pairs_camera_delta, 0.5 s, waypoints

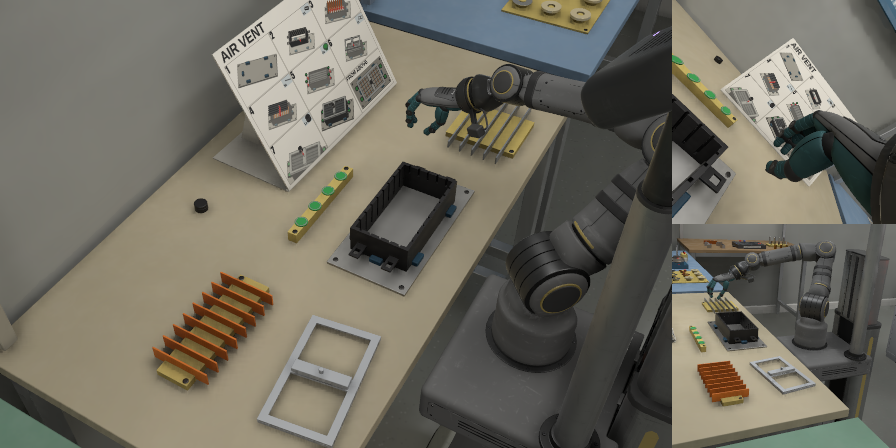R 160 -187 1502, -26 53 81, -82 -56 10, 19, tips 13 23 105, 20 55 106, 5 55 106. Base. Camera 1922, -2 -70 -71

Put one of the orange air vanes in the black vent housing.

position x=-89 y=+80 z=-69 rotation rx=+0.7 ry=-10.4 rz=-17.2 grip=-12 thumb thumb_x=+0 thumb_y=+6 thumb_z=-1 index index_x=+0 index_y=-4 index_z=+0 middle middle_x=+0 middle_y=-4 middle_z=-1 | base forward=+0 left=+0 turn_left=+0.0
